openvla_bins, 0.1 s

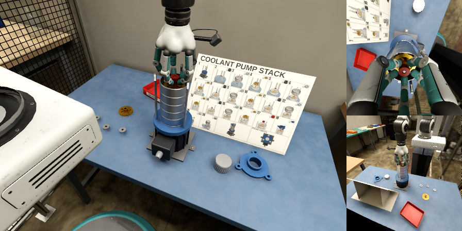R 5 -113 546, -3 74 68, -91 26 -32, 31, tips 0 -23 147, 23 -7 147, 14 19 146, -13 19 146, -22 -7 146. Base. Camera 584, 3 -73 -68

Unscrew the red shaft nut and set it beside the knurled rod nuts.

128 128 128 127 156 154 50 128 128 128 128 128 128 128 128 128 128 128 128 128 128 128 128 128 128
